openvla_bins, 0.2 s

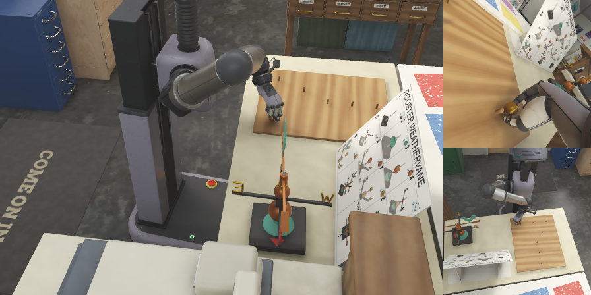R 165 -97 1540, 1 74 67, 51 58 -64, 11, tips 13 21 104, 13 54 105, 5 37 56, -8 34 51. Base. Camera 1799, -1 -74 -67

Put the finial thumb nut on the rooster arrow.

127 115 113 128 127 127 0 128 128 128 128 128 128 128 128 128 128 128 128 128 128 128
